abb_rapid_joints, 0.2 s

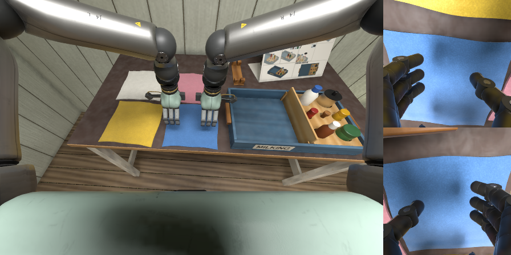R joints 116 18 -121 107 -62 18 1, 486 -73 877, -2 0 -100, -100 6 2, 63, tips 0 -41 144, 23 40 146, 0 39 146, -23 40 146. L joints 115 18 -120 106 -64 18 -8, 495 78 878, -2 0 -100, 100 -6 -2, 63, tips 0 41 145, 23 -40 146, 0 -40 147, -23 -39 146. Torso joints 655. Base. Head 0 58. Camera 124 0 1366, 53 0 -85, 0 -100 0
T_ROB_R: MoveAbsJ [116.1,17.6,-120.7,107.2,-61.8,18.3,0.6], vmax, fine, tool0;
T_ROB_R: g_MoveTo 62.8;
T_ROB_R: Set_thumb [0.0,-41.3,144.4];
T_ROB_R: Set_index [23.0,39.7,146.4];
T_ROB_R: Set_middle [0.0,39.3,146.5];
T_ROB_R: Set_ring [-23.0,39.8,146.1];
T_ROB_L: MoveAbsJ [114.9,18.4,-119.5,105.7,-63.7,17.8,-8.2], vmax, fine, tool0;
T_ROB_L: g_MoveTo 62.9;
T_ROB_L: Set_thumb [0.0,41.0,144.9];
T_ROB_L: Set_index [23.0,-39.8,146.5];
T_ROB_L: Set_middle [0.0,-39.6,146.8];
T_ROB_L: Set_ring [-23.0,-39.4,146.5];
Set_torso [654.6];
Set_base [0.0,0.0,0.0];
Set_head [0.0,58.1];

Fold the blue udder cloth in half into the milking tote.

T_ROB_R: MoveAbsJ [112.7,17.2,-121.9,107.0,-60.2,14.6,0.5], vmax, fine, tool0;
T_ROB_R: g_MoveTo 63.4;
T_ROB_R: Set_thumb [0.0,-41.7,144.5];
T_ROB_R: Set_index [23.0,40.1,146.4];
T_ROB_R: Set_middle [0.0,39.1,146.5];
T_ROB_R: Set_ring [-23.0,39.5,146.2];
T_ROB_L: MoveAbsJ [111.6,17.9,-120.7,105.2,-62.1,14.3,-8.2], vmax, fine, tool0;
T_ROB_L: g_MoveTo 63.5;
T_ROB_L: Set_thumb [0.0,41.4,144.9];
T_ROB_L: Set_index [23.0,-39.7,146.5];
T_ROB_L: Set_middle [0.0,-39.4,146.8];
T_ROB_L: Set_ring [-23.0,-39.7,146.5];
Set_base [0.0,0.1,0.0];
